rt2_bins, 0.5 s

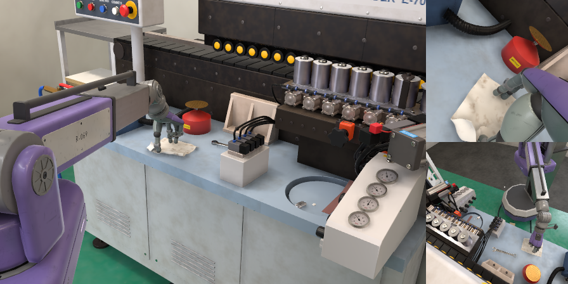R 307 763 50, -2 -3 -100, 57 82 -3, 68, tips 15 7 122, 24 88 123, 6 92 122, -9 32 78, -18 32 70. Camera 297 -590 669, 11 90 -41, 99 -11 2

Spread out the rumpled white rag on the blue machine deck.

0 131 132 128 129 127 128 32 128 121 128 128 134 127 129 134 128 128 128 128 128 128 128
